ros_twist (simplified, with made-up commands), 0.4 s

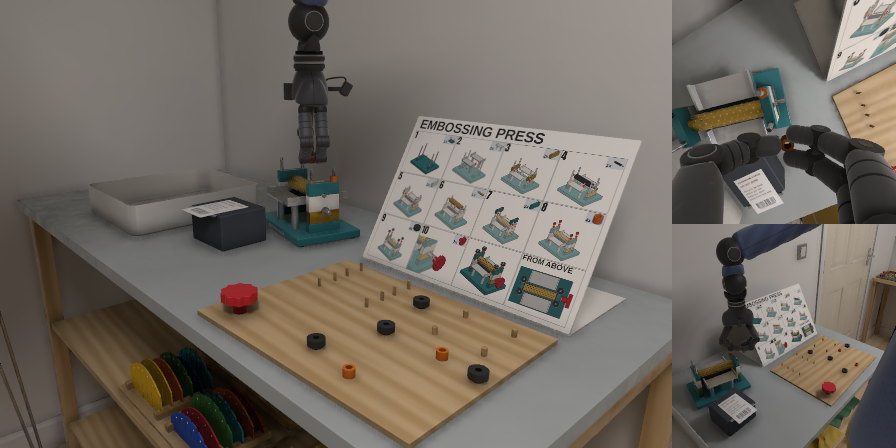R 745 -59 176, 0 0 -100, -44 -90 0, 2, tips 0 -14 158, 15 12 160, -15 10 160. Base. Camera 107 -975 389, 58 76 -29, 79 -61 0

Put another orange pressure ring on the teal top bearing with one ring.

twist: {linear: {x: 0.010, y: 0.032, z: -0.018}, angular: {x: 0.00, y: 0.00, z: 0.00}}
gripper: {position: 0.000}
thumb: {thumb_x: 0.000, thumb_y: 0.002, thumb_z: 0.001}
index: {index_x: 0.000, index_y: 0.000, index_z: 0.000}
middle: {middle_x: 0.000, middle_y: 0.000, middle_z: 0.000}
cmd_vel: {linear: {x: 0.000, y: 0.000}, angular: {z: 0.000}}
